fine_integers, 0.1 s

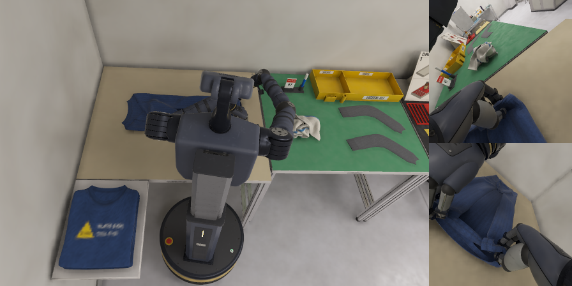R 617 -80 23, -2 10 -99, -15 98 10, 1, tips 16 41 123, 21 57 125, 4 56 124, -12 53 122, -28 55 110. L 434 -105 24, -1 1 -100, -15 99 1, 3, tips 16 -42 122, 21 -60 125, 4 -61 124, -13 -57 122, -28 -58 109. Base. Camera -618 10 1338, 57 0 -82, 12 -99 9
61693,-7971,2285,2439,-31164,-1578,81,1583,4068,12300,2083,5713,12502,372,5584,12437,-1243,5332,12178,-2765,5510,10957,43392,-10503,2378,2410,-31263,-182,271,1575,-4241,12166,2140,-5952,12497,426,-6071,12436,-1286,-5731,12221,-2768,-5796,10908,0,0,0

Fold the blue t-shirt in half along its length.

61533,-7662,3566,2441,-31170,-1592,0,1686,5742,11595,1996,4590,12081,387,5177,12224,-1243,5151,12178,-2765,5310,10957,43231,-10193,3662,2411,-31263,-190,0,1735,-5490,11640,2064,-4876,12116,438,-5643,12265,-1271,-5605,12182,-2765,-5717,10908,-4,0,-7
